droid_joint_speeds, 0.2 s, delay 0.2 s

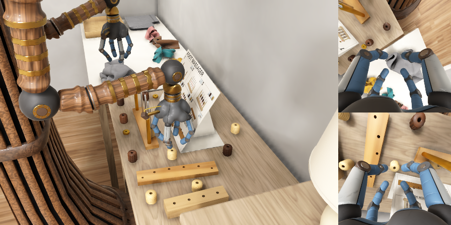R joints 7 -14 -17 109 -3 -96 -50, 426 -156 99, 0 1 -100, 53 85 0, 58, tips 0 -39 178, 39 0 179, 0 39 179, -39 0 179. L joints -10 -27 32 131 15 -108 -3, 307 406 214, 0 0 -100, -98 -21 0, 59, tips 0 39 179, 39 0 179, 0 -39 179, -39 0 179. Torso joints 626. Base. Camera 176 -1028 836, 22 80 -56, 96 -27 -2

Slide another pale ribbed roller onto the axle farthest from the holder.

[-0.01, 0.02, 0.00, -0.05, -0.02, 0.01, 0.00, 0.70, 0.000, 0.000, 0.000, 0.000, 0.000, 0.000, 0.000, 0.000, 0.000, 0.000, 0.000, 0.000, 0.00, 0.00, 0.00, 0.00, 0.00, 0.00, 0.00, 0.70, 0.000, 0.000, 0.000, 0.000, 0.000, 0.000, 0.000, 0.000, 0.000, 0.000, 0.000, 0.000, 0.000, 0.000, 0.000, 0.00]
